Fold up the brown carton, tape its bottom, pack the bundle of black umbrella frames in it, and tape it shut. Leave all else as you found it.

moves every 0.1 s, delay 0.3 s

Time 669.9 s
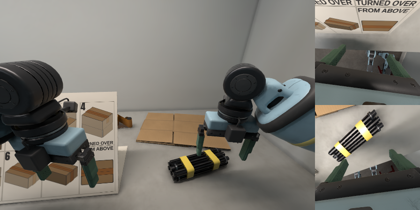C525 R545570316500600500599500487110e602548276 L450567296500600500599500487110e382547284 E508525

hold
R500498500 L500498500
R500494500e500494499 L500494500e500494499
R500488500e499488498 L500488500e500488498
R500483499e499483497 L500483499e500483497
R500479499e498479497 L500479499e500480497
R500475500501500500500e497476498 L500476500501500500500e501477497
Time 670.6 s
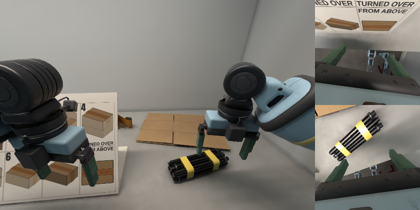C525 R545570317500600500599500487110e602549276 L450567296500600500599500487110e382547284 E508525

R499473500e497476498 L500474500e501476498
R500477500e497479498 L500478500e501479498
R500479500e498479498 L500479500e501479498
R500482501e498481498 L500482500e500481498
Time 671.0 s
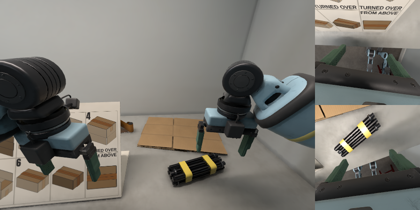C525 R545569319500600501599500487110e601549277 L450566299500600501599500487110e383548285 E508525

R500484500e498483498 L500483500e501483498
R500481500e499481498 L500481500e501482497
R500478500e498479498 L500478500e501479498
R500482500e498482498 L500482500e500481498
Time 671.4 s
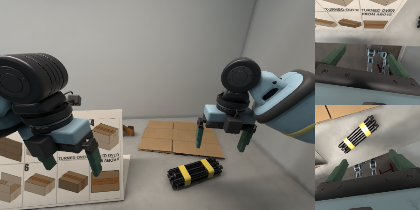C525 R546568321500600501599500487110e601547279 L450565301500600501599500487110e383546286 E508525

R500483500e499483498 L500483500e501483497
R500481500e498481497 L500481500e500481497
R500477500e498478497 L500478500e500478497
R500479500e498480497 L500480500e500480497
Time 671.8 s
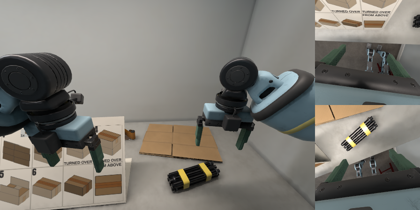C525 R546568324500600501599500487110e600548280 L451565303500600501599500487110e384547288 E508525

R500482500e498482497 L500482500e501482497
R500481500e498481496 L500481501e501481497
R500481500e497481496 L500481500e500480496
R500481500e497481496 L500481499e501481495
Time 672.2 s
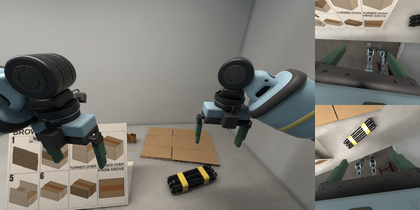C525 R546568326500600501599500487110e600548282 L451565306500600501599500487110e385547290 E508525

R500483500e497481495 L500482500e501481495
R500487500e497483494 L500486501e500482494
R500493500e497487494 L500492501e499486494
R500499501499500500500 L500498501499500500500
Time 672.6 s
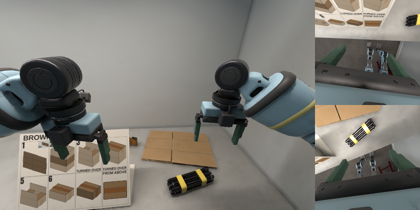C525 R547569331500600501599500487110e599550285 L452567310500600501599500487110e386549292 E508525

hold
R500501500
hold
hold
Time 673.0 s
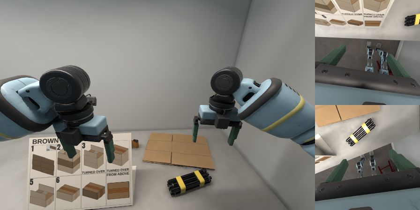C525 R547575335500600500599500487110e598551286 L452572315500600500599500488110e386550294 E508525

hold
R500493500e499494498 L500494499e500495499
R500482500501500500500e498484495 L500484499501500500500e501486496
R500472499502500500500e495476493 L500475498502500500500e501477492
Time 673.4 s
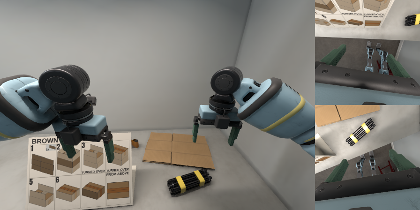C525 R547574335500600500599500487110e598551286 L452571314500600500599500487110e386550294 E508525

R500472498502500500500e492476491 L500473498502500500500e502475491
R499475499e490477490 L500475499e503477490
R500483501e489480489 L500482501499500500500e503480489
R500494501498500500500e488486489 L500492502498500500500e503486488
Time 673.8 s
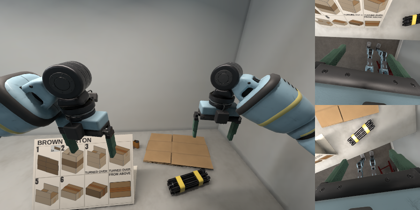C525 R548572339500600502599500487110e597552290 L453569319500600502599500487110e387551297 E508525

R501505502497500500500 L500502503498500500500
R500507502 L500505502
hold
hold
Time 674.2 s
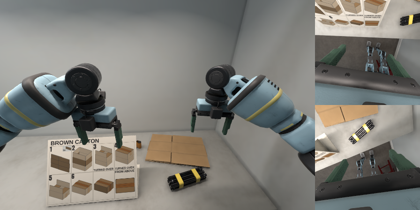C525 R549575350500600501599500487110e594553296 L454573330500600501599500487110e390552303 E508525

hold
B501500500
B511502500
B526506500
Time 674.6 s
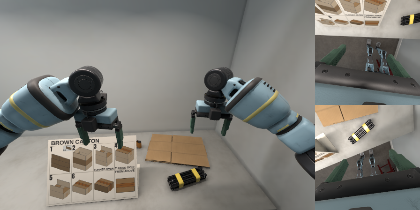C525 R549577350500600500599500487110e593553295 L454574330500600500599500487110e390552303 E508525

B538508500
B541509500
R500501503 L500501503 B535508500
B521505500
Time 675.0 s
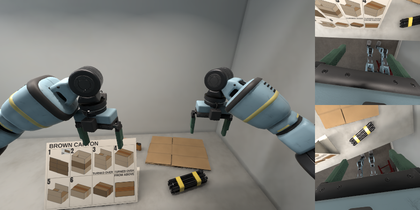C525 R549576351500600501599500487110e593553295 L454573330500600501599500487110e390552302 E508525

hold
hold
B499499500
B502500500
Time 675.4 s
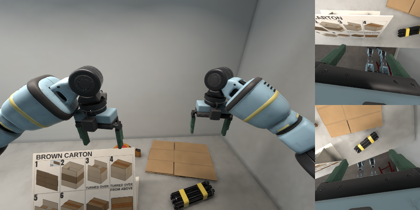C526 R549577350500600499599500487110e593553293 L454574329500600499599500487110e390552301 E508525

B504501500
B505501500
B506501500
B506502500
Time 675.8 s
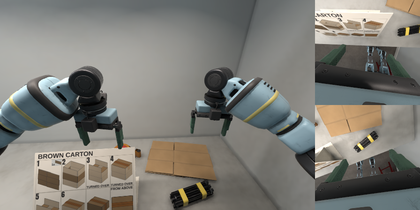C525 R549577350500600500599500487110e593553296 L454573330500600500599500487110e390552303 E508525

B507502500
B508501500
B508501500
B508502500
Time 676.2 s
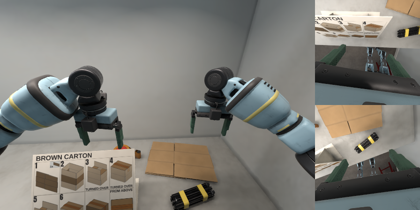C525 R549577350500600500599500487110e593553295 L454573330500600500599500487110e390552303 E508525

B509502500
B510502500
B510502500
B510502500
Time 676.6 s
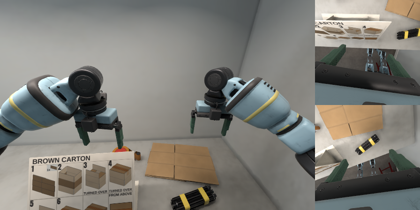C525 R549577350500600500599500487110e593553295 L454574330500600500599500487110e390552302 E508525

B510502500
B510503500
B510503500
B510502500
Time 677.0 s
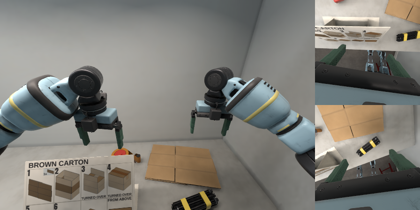C525 R549577350500600500599500487110e593553294 L454574330500600500599500487110e390552302 E508525

B510502500
B510502500
B510502500
B510502500
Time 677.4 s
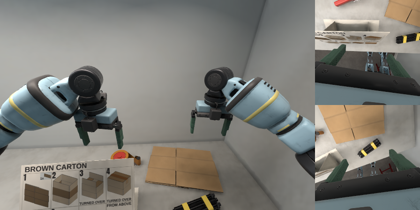C525 R549577350500600500599500487110e594553294 L454574330500600500599500487110e390552302 E508525

B509502500
B508502500
B508502500
B507501500
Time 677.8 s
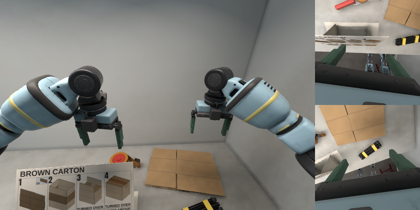C525 R549577350500600500599500487110e593553295 L454574330500600500599500487110e390552302 E508525

B506501500
B506501500
B505501500
B504501500
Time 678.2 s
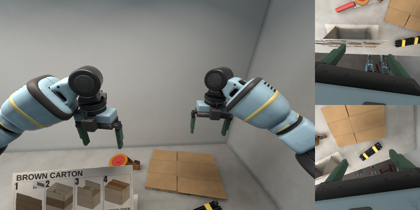C525 R549577350500600500599500487110e593553295 L454574330500600500599500487110e390552302 E508525

B503501500
B503501500
hold
hold
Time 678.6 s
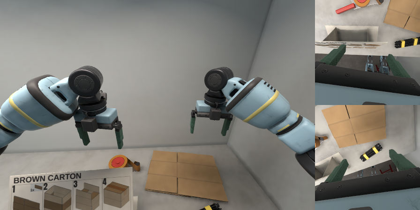C525 R549577350500600500599500487110e593553295 L454574330500600500599500487110e390552302 E508525

hold
hold
hold
hold
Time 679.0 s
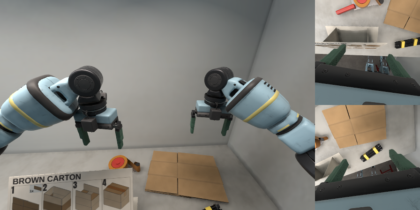C525 R549577350500600500599500487110e593553295 L454574330500600500599500487110e390552302 E508525

hold
hold
hold
hold
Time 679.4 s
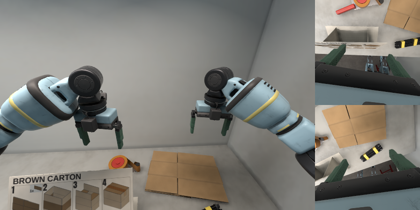C525 R549577350500600500599500487110e593553295 L454574330500600500599500487110e390552303 E508525

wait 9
E495507
E481530
E461561
E443587
E437597
E445584
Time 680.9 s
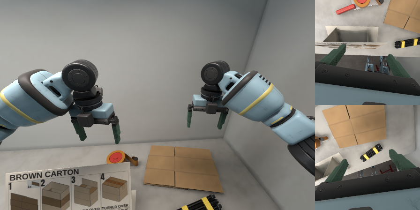C529 R544575353500600500600500492110e590552300 L450572328500600500600500492110e387551298 E505529

E465555
hold
hold
hold
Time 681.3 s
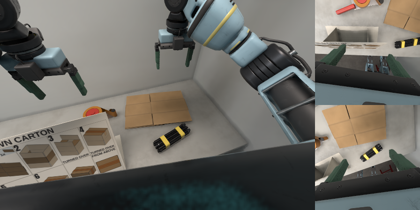C551 R512568363500600500599500517110e570544324 L427565316500600500599500517110e373543271 E491551

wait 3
E501497
E510481
E526455
E540431
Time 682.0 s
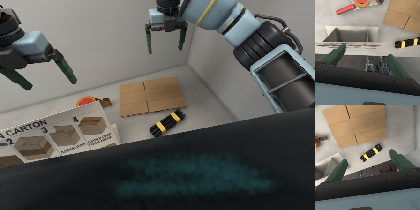C555 R507567365500600500598500521110e566543327 L424564314500600500598500521110e372542268 E489554

E543426
E532443
hold
hold
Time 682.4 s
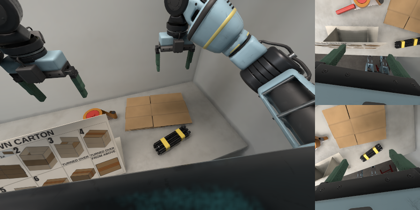C546 R518569361500600500599500512110e574546319 L431566319500600500599500512110e375545277 E494546

hold
hold
hold
hold
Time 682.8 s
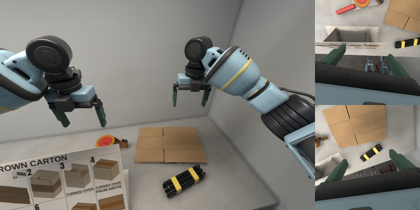C535 R532573357500600500600500501110e583550308 L441570324500600500600500501110e381549288 E500535

hold
B500500493
B500500477
B500500460
B500500452
B500500455
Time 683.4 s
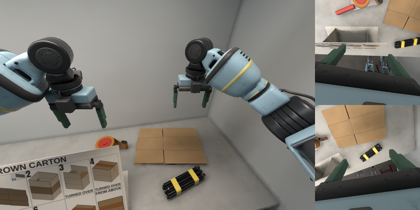C534 R533573357500600500600500501110e583550309 L441570324500600500600500501110e381549287 E500534

B500500469
hold
hold
hold
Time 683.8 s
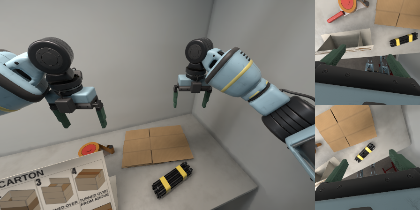C534 R533573357500600500600500501110e582550309 L441570324500600500600500501110e380549287 E500534

hold
hold
hold
hold
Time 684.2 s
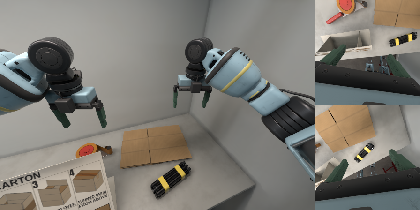C534 R533573357500600500600500501110e584550308 L441570324500600500600500501110e381549288 E500534

hold
R500507501499500500500e501506503 L500506501499500500500e500505502
R500519502498500500500e504516508 L500516502498500500500e498515507
R500529502498500500500e508526512 L500526502498500500500e496524511
R500528501e510527512 L500527501e494525510
